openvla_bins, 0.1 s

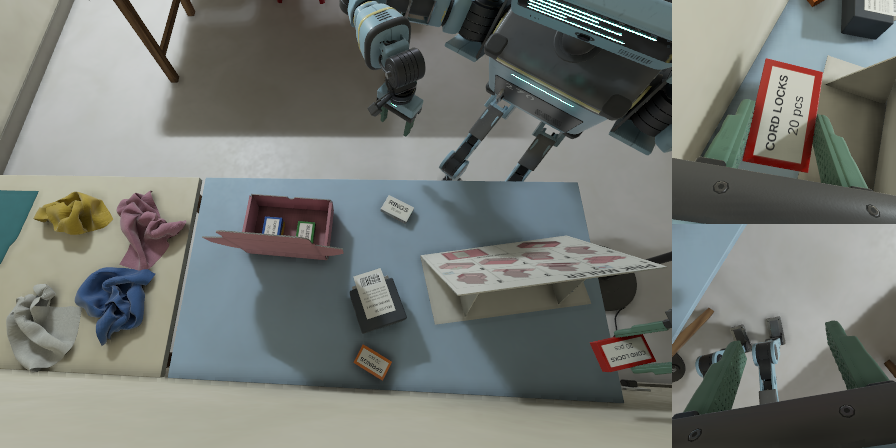R 168 -282 974, 6 33 94, -76 -59 26, 70. L 524 224 610, -57 40 72, -22 -92 34, 50. Base. Camera 980, -6 -34 -94

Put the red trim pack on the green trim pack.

128 128 128 128 128 128 161 128 116 117 128 128 128 95 128 128 128
